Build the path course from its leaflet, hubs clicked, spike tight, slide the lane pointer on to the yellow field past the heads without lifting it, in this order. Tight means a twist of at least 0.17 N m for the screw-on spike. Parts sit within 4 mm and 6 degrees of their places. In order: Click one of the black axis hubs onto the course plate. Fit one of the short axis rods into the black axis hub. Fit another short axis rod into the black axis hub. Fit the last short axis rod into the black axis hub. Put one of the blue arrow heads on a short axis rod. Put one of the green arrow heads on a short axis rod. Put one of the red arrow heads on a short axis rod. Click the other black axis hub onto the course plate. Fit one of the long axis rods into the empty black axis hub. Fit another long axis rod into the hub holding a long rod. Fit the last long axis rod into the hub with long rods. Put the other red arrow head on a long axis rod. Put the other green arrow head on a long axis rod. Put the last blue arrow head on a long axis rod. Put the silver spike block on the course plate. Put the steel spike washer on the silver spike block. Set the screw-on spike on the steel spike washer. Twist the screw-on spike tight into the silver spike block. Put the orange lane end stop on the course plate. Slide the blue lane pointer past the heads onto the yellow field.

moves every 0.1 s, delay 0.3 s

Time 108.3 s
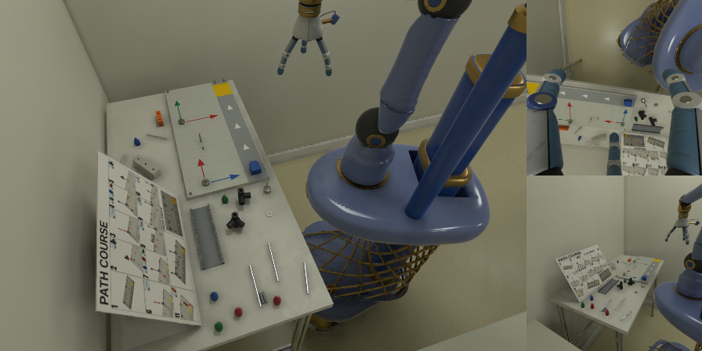C550 R533635475500600501492501400142t500418647i571541647m429541647e590565416

hold
R500497500
R500490500e500491500
R500482500e500482500
R500479500e500477500
R500483500e500480500
R500490500e500488500
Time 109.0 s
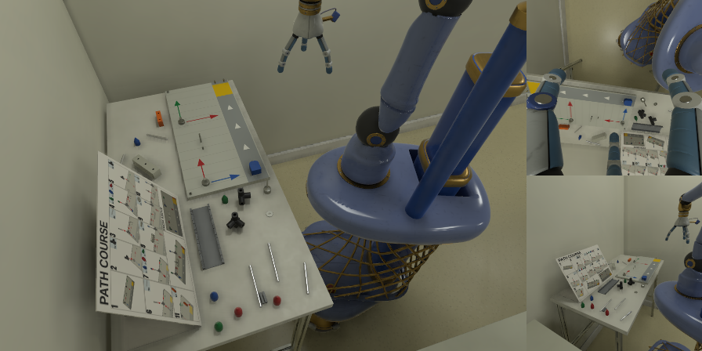C550 R533631475500600501492501400142t500418647i571541647m429541647e590562416

hold
hold
hold
R498500500
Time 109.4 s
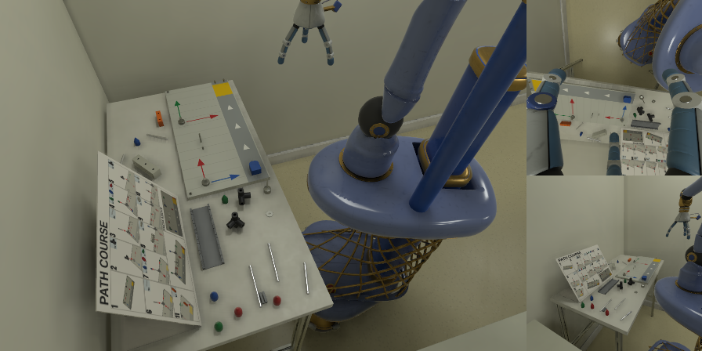C550 R533627475500600501492501400142t500418647i571541647m429541647e590556416

R491504497501503500500
R479509493502506499500
R466515488502509499500
R455522481503513500500
R448529472503516500500
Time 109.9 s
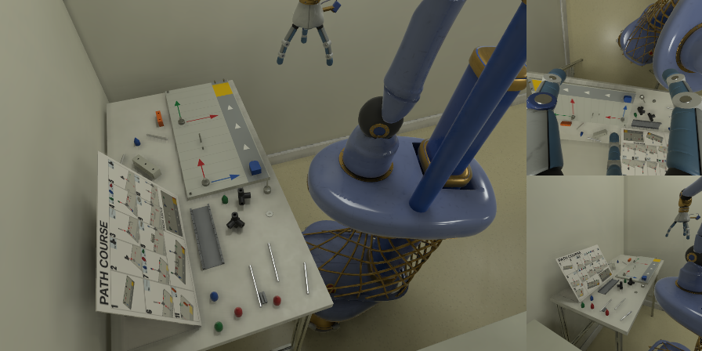C550 R531628474500600502489502401142t500418647i571541647m429541647e587556416

R444535462503518501500
R442541452502520502500
R446546443501522503500
R452549435500522504500
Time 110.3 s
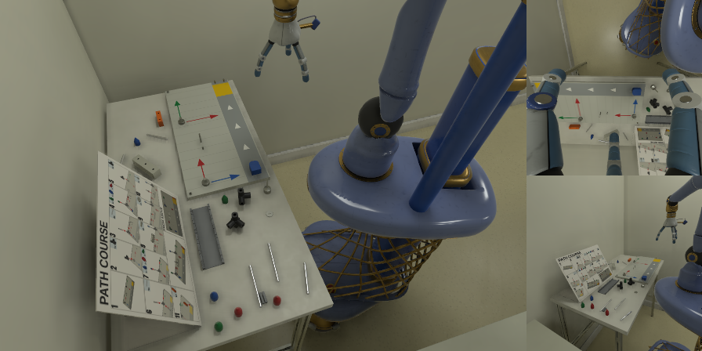C550 R511638465502600505470506405142t500418647i571541647m429541647e574556419

R461550430499522504500
R472549429498521503500
R482545432497520502500
R490540439496517502500e474510489
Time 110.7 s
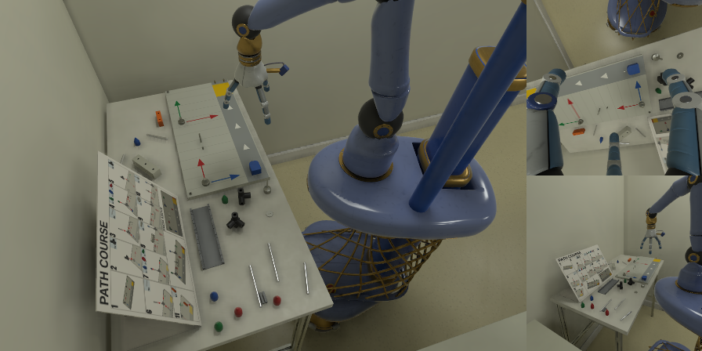C550 R489657441501600507442506418142t500418647i571541647m429541647e556558417

R496533449496514502500e480509492
R500524462496511501500e486506493
R502514475497507500500e492504495
R501506488e497501498
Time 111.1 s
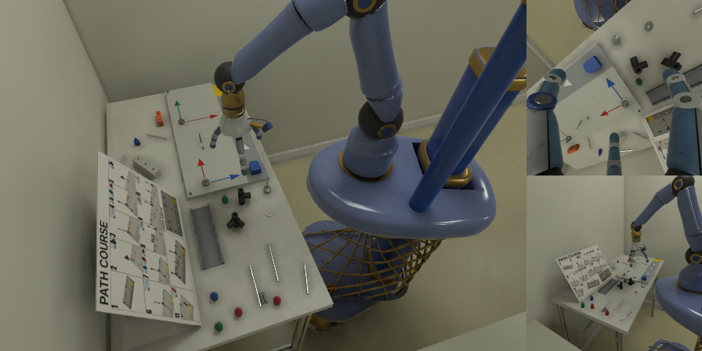C550 R482676414501600503423502437142t500418647i571541647m429541647e544563412

R501502497499501501500e499500500
R500500500e500499501
Re500500501
hold
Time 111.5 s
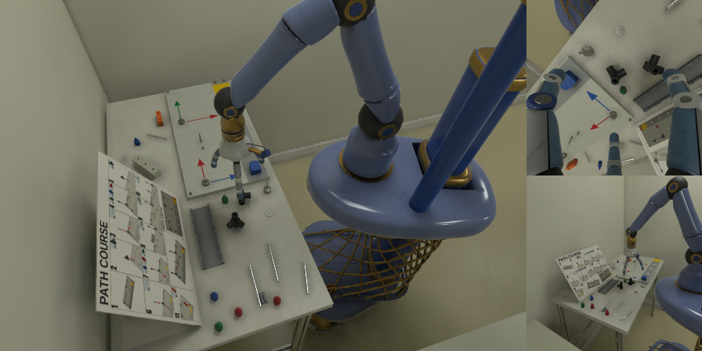C550 R482681405500600500417500444142t500418647i571541647m429541647e542564411

hold
R500503500t500501500i499500500m501500500
R500508500t500507500i494497500m506497500
R501519500t500512500i490494500m510494500
R501526501t500511500i491494500m509494500
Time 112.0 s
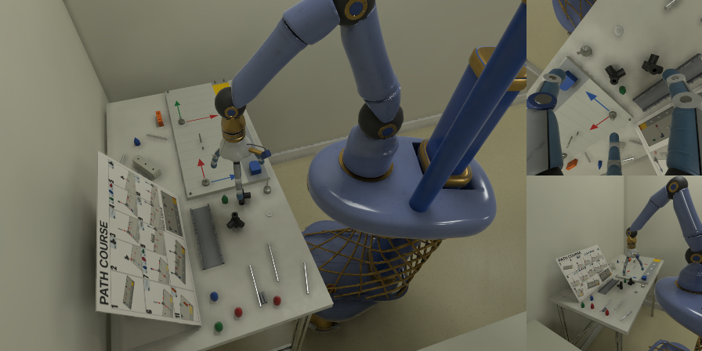C550 R482681405500600500417500444142t500418647i571541647m429541647e542564411

R501523501500500499500t500509500i491495500m509495500
R500514500t500506500i491495500m509495500
R500506500t500505500i491495500m509495500
Rt500505500i491495500m509495500
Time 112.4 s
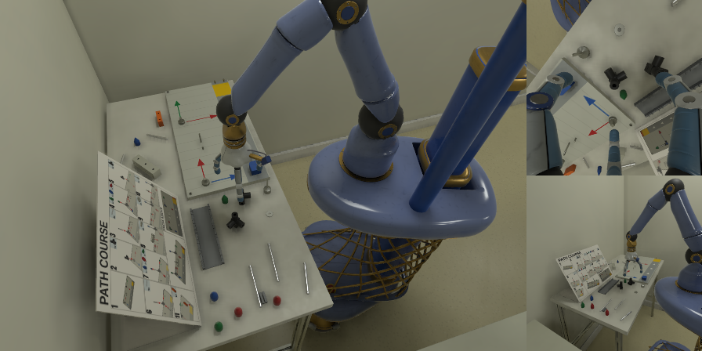C550 R482689405500600500417500444123t500431647i560535647m440535647e536567411

R500501500t500506500i491495500m509495500
Rt500507500i491495500m509495500
R500500500t500508500i490494500m510494500
Rt500508500i490494500m510494500
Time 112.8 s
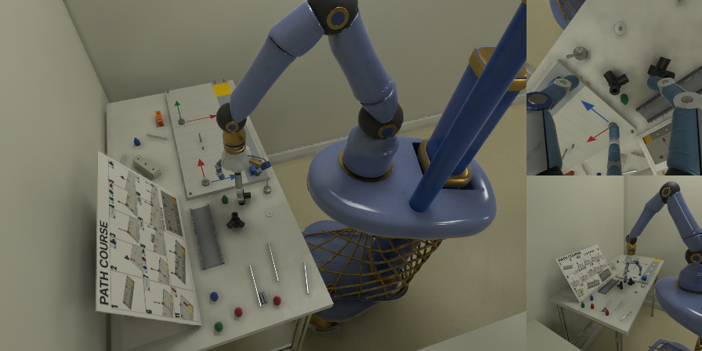C550 R482692405501600500417500444102t500438647i550529647m450529647e534568411

Rt500508500i490494500m510494500
Rt500508500i489494500m511494500
Rt500509500i490494500m510494500
Rt500512500i495497500m505497500
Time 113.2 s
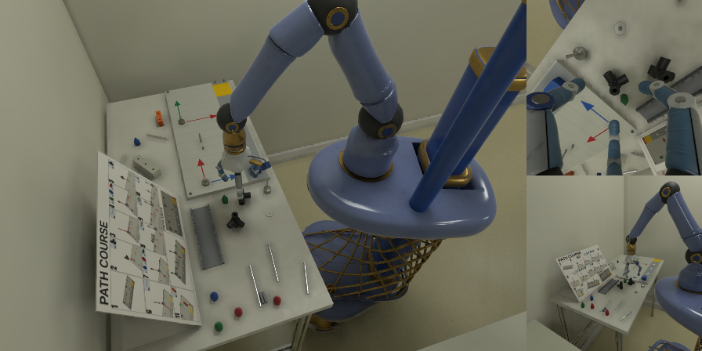C550 R482692405501600500417500444078t500447647i538522647m462522647e534568411

Rt500512500i496498500m504498500
Rt500506499i498499499m502499499
Rt500504498i492495497m508495497
R500501500t500503500i499499500m501499500
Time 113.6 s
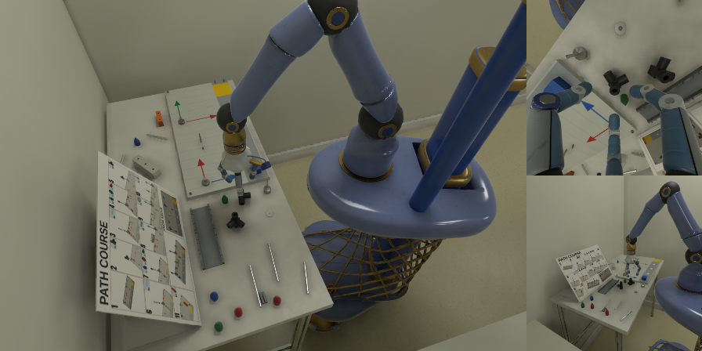C550 R482692405501600500417500444055t500460647i528517647m472517647e534568411

R500506500t500504499i497498499m503498499
R500512501501499501500t500509498i491495497m509495497
R500515501t500502501i502502501m498502501
R500515500t500500501
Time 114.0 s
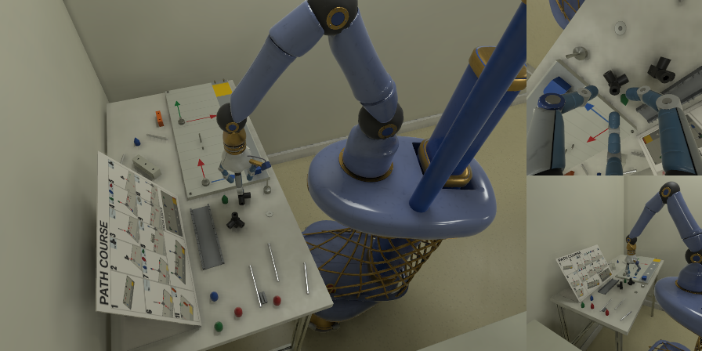C550 R482693405500600500417500444044t500466646i524514646m476514646e534568410

R500513500i507504502m493504502
R500511500
R500509500
R500507500
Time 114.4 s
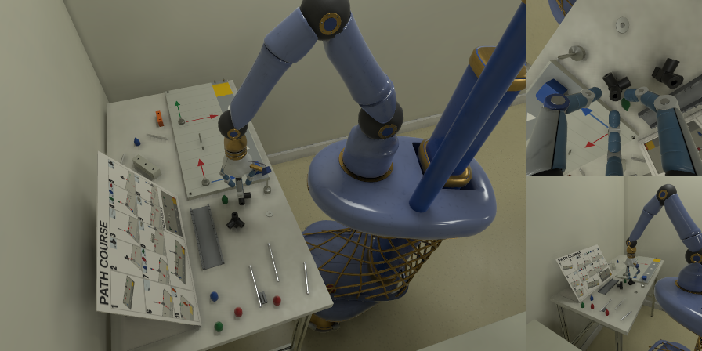C550 R482699405500600501418500443042t500470646i525515646m475515646e529571410

hold
R500501500
hold
hold
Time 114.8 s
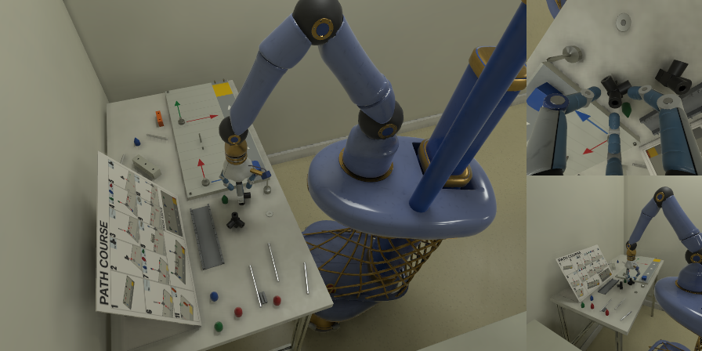C550 R482702405500600501418500443046t500469646i527516647m473516647e527572410

Rt500502500i498499500m502498500
Rt500504500i496497500m504497500
Rt500504500
Rt500504500i496497500m504498500
Rt500504500i496498500m504498500
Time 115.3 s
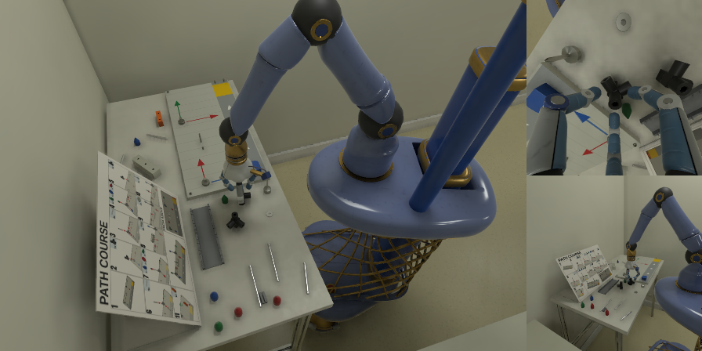C550 R482703405500600501418500443042t500471646i525515647m475514647e527572410

Rt500504500i496498500m504498500
Rt500504500i496498500m504498500
Rt500504500i496498500m504498500
Rt500504500i496498500m504498500
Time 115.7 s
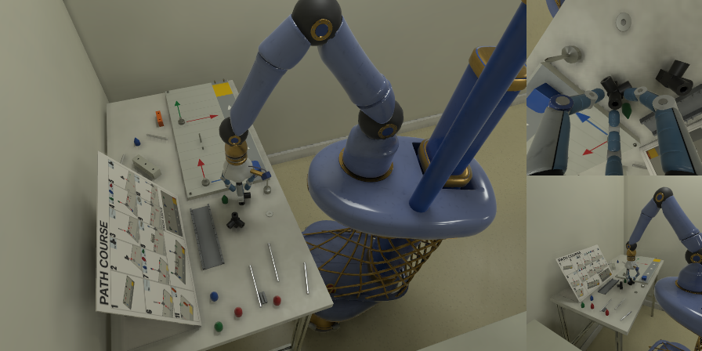C550 R482703405500600501418500443031t500476646i520512647m479512647e527572410

Rt500504500i496498500m504498500
Rt500504500i496497500m504497500
Rt500504500i495497500m504497500
Rt500504500i495497500m505497500
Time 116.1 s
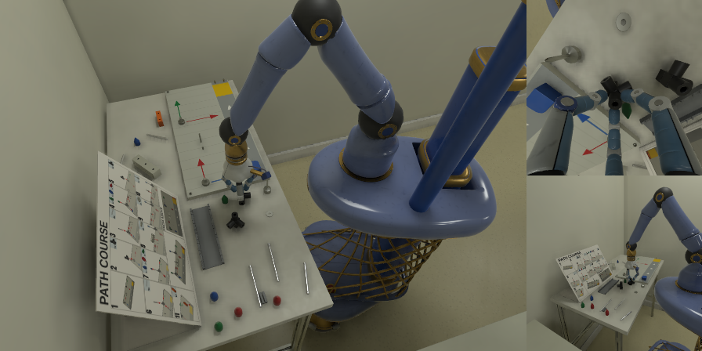C550 R482703405500600501418500443021t500481646i516509647m484509647e527572410

Rt500501500i498499499m502499499
Rt500506497i491495495m509495495
Rt500512493i484490489m516491489
Rt500516491i480488486m520489487
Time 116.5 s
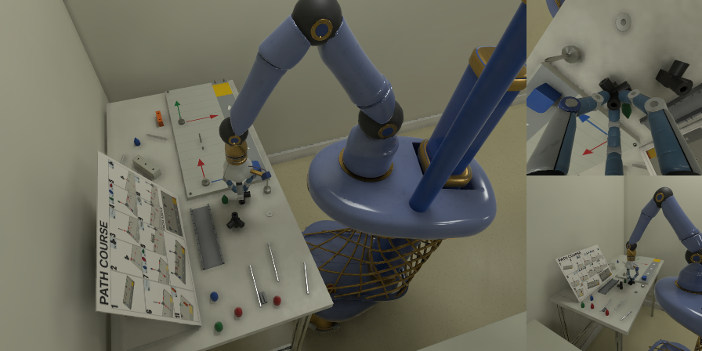C550 R482702405500600501418500443016t500484647i514508648m486508648e527572410

Rt500513493i483490489m516491490
Rt500510495i487492492m512492493
Ri487492493
hold
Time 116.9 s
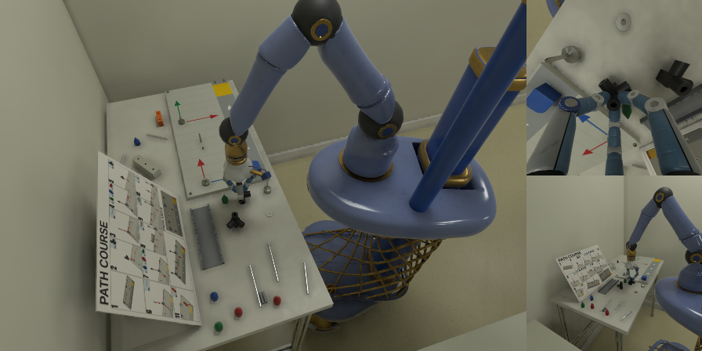C550 R482703405500600501418500443013t500485646i512507646m488507646e527572410

R500499500m512492493
R500496500
R499491501500498500500
R495482503500491500500
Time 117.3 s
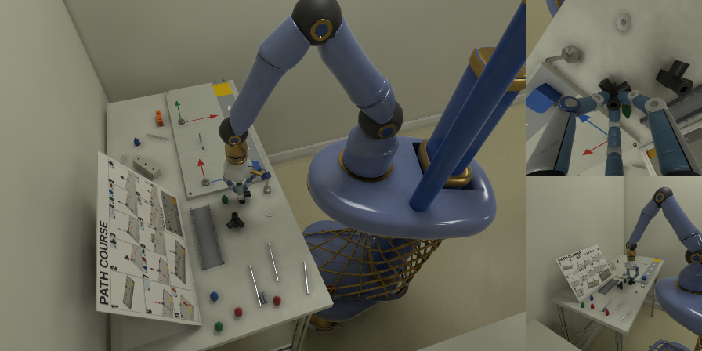C550 R482702405500600501418500443013t500484646i512507646m488507646e527572410

R489475506500483500500
R480477511500471499500
R475484513500461499500t500512494i486490491m513491492
R473489514499456499500t500514493i484489489m515489490
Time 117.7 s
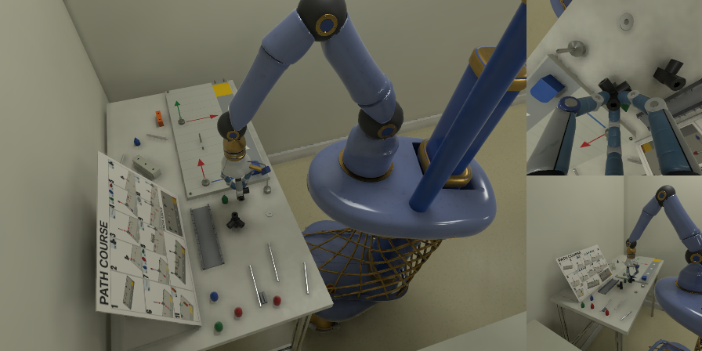C550 R479696407499600501426500433013t500484646i512507646m488507646e531570412

R475490513499455500500t500515492i482488488m517488489
R476491513500455500500
R476492512500455500500
R475492513500455500500t500516492
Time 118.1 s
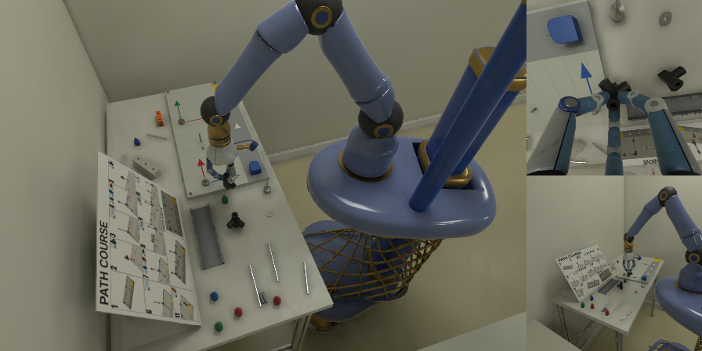C550 R469690412500600500477500403013t500484646i512507646m488507646e528572420

R474493513499456500500
R475497513499458500500
R476502513500462500500
R485506508500475500500
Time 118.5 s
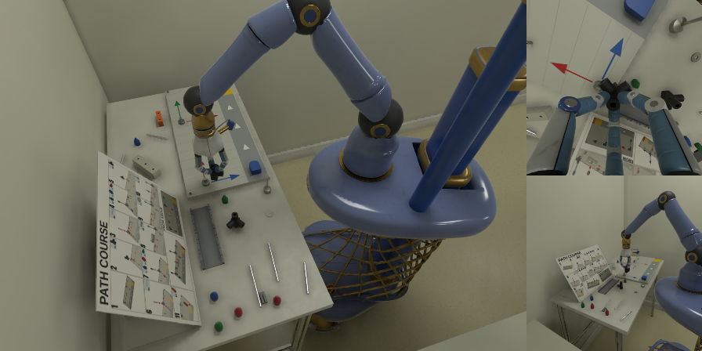C550 R459686418501600500540500408013t500484646i512507646m488507646e524576428

R495508503500489501500
R500506500500497501500t500514493i486490491m513490492
R501503500t500511495i489491493m510491494
hold
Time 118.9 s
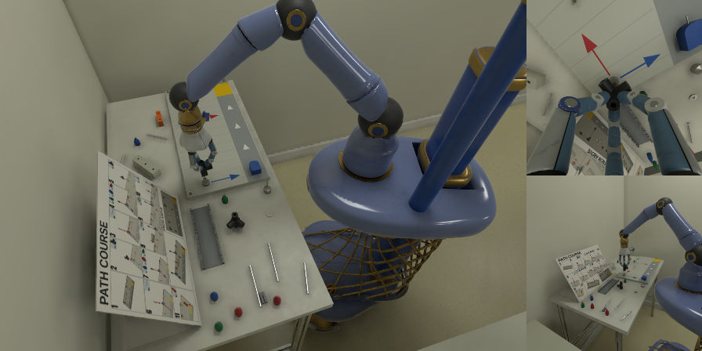C550 R452688421501600500571500430013t500484646i512507646m488507646e519582432

R500500500
Rt500512494
hold
hold
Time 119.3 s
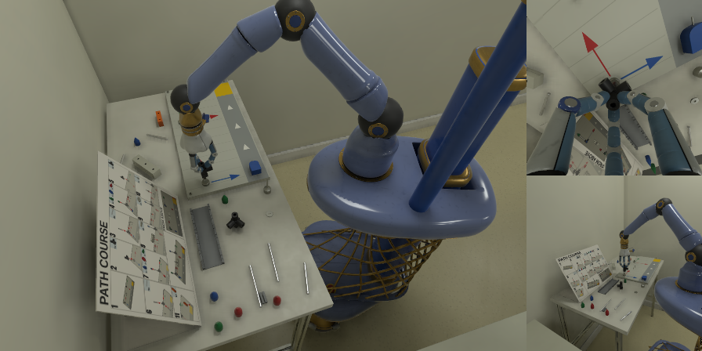C550 R452689421500600500572500430013t500484646i512507646m488506646e519582432

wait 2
R500500499500502501500
R501502497501506502500
R502503497502507502500
R501504498501505502500
R500504499
R500504499
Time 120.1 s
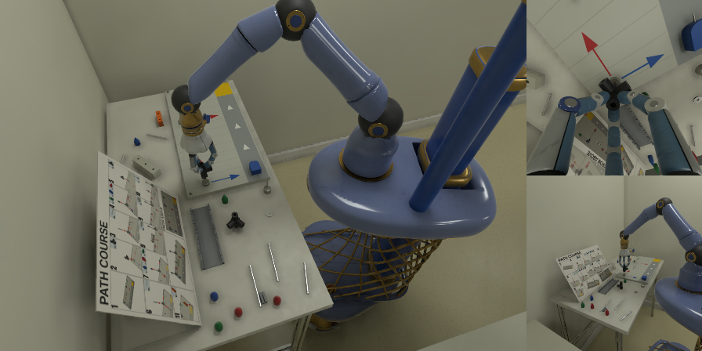C550 R452690421499600501568502427013t500484646i512507646m488506646e519581431

R500504499
R500505500
R501505501i490491494
R501505500
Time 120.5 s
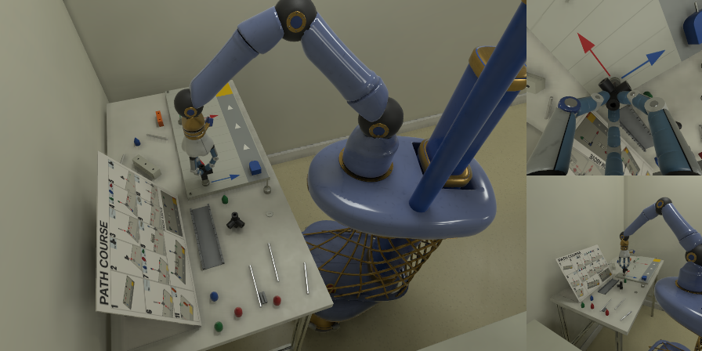C550 R452692420497600502566503425013t500484646i512507646m488506646e519581431

R500504500
R500504500
R500503500
R500502500
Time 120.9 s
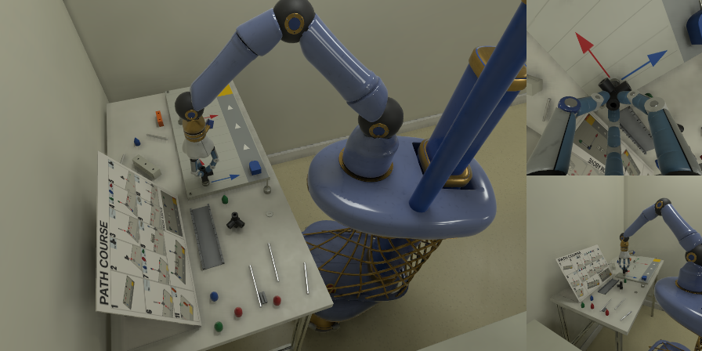C550 R452694420498600502566503425013t500484646i513506646m488506646e518582431

hold
hold
hold
hold
